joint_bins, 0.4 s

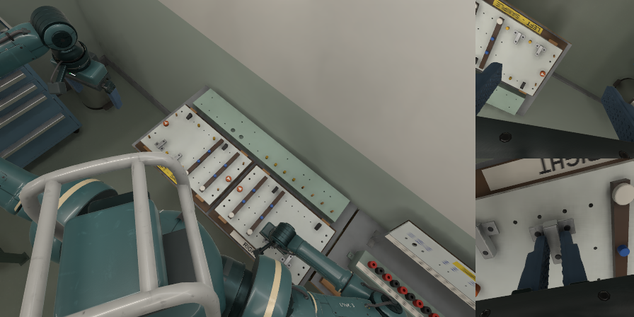R joints 43 70 -89 134 -136 72 -89, 250 -256 39, 5 -2 -100, 32 95 0, 14. L joints -1 121 22 111 126 -96 29, 339 362 445, 0 0 -100, 0 100 0, 110. Torso joints 505. Base. Camera 67 -100 1047, 40 8 -91, 39 -92 9

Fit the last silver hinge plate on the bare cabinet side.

127 128 128 128 127 128 128 0 128 128 128 128 128 128 128 255 128 128 128 128
